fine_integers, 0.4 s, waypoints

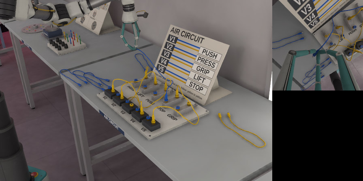R 536 -519 184, 0 -5 -100, -99 16 -1, 4, tips 0 -13 198, 5 4 197, -4 5 197. Base. Camera -1042 -1351 902, 78 41 -48, 43 -90 -7
53592,-51917,18430,20131,-23675,580,444,0,-1296,19810,503,444,19689,-371,496,19690,0,0,0

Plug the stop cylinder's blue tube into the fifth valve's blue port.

50281,-56164,29180,21608,-19932,2669,1260,0,667,19079,-1283,-809,18778,1370,-857,18703,49,25,0
